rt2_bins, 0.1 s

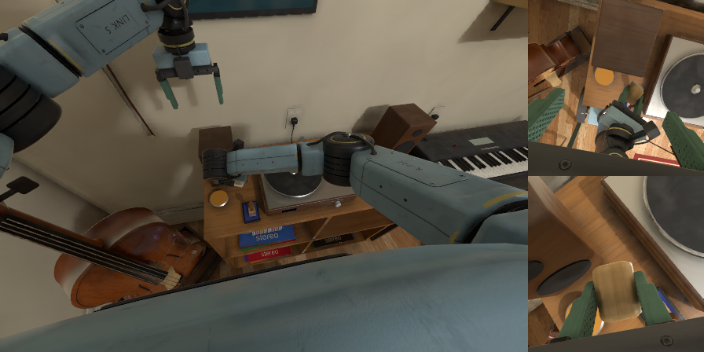R 483 5 152, 45 -21 -87, -42 -91 0, 40. L 559 75 408, 0 0 -100, 0 -100 0, 110. Camera 93 -14 672, 58 -11 -81, -19 -98 0

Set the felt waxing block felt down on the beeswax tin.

0 127 146 124 128 129 138 197 128 128 128 128 128 128 0
